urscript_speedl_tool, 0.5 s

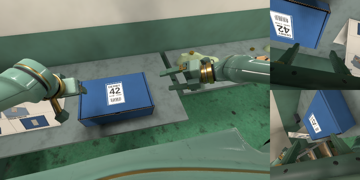R 128 389 291, -81 56 19, 54 83 -14, 80. L -235 396 239, -8 91 41, -98 0 -20, 80. Base. Head -12 57. Camera 650, 0 84 54, 100 0 0

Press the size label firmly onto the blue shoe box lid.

halt
